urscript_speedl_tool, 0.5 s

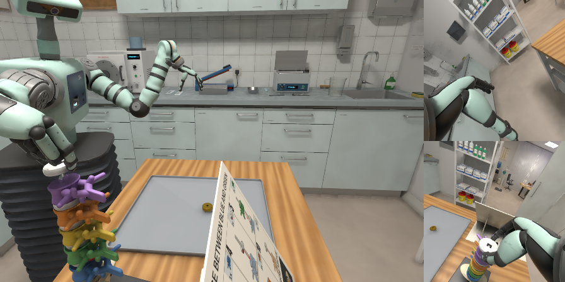R -205 142 285, 10 91 39, 95 3 -30, 16, tips 13 19 105, 13 59 105, 5 36 57. L -102 196 1156, 0 100 0, -98 0 -19, 81, tips 13 10 103, 18 -89 104, 3 -90 105. Base. Camera 1305, 0 37 93, 100 1 0

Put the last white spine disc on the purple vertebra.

speedl(in_tool([-0.003, 0.000, 0.007, 0.00, 0.00, 0.00]), a=5) # right
rq_move(250) # right
set_thumb([0.000, 0.000, 0.000]) # right
set_index([0.000, 0.000, 0.000]) # right
set_middle([0.000, 0.000, 0.000]) # right
speedl(in_tool([0.000, 0.000, 0.000, 0.00, 0.00, 0.00]), a=5) # left
rq_move(0) # left
set_thumb([0.000, 0.000, 0.000]) # left
set_index([0.000, 0.000, 0.000]) # left
set_middle([0.000, 0.000, 0.000]) # left
set_base([0.000, 0.000, 0.000])
